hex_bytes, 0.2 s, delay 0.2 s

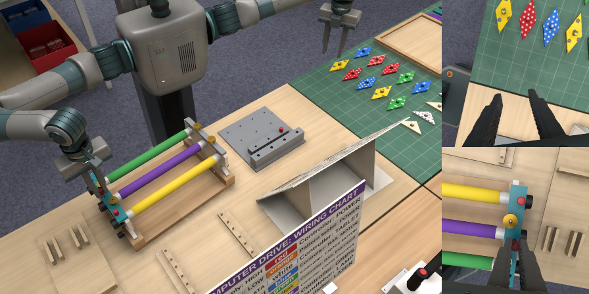R -384 859 589, 0 100 0, -79 0 -62, 12. L 356 842 1151, 0 100 0, 86 0 -51, 45. Base. Camera 1902, -4 76 65, 100 6 0

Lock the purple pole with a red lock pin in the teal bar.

800800800800800800FF3800800800800800800A56800800800
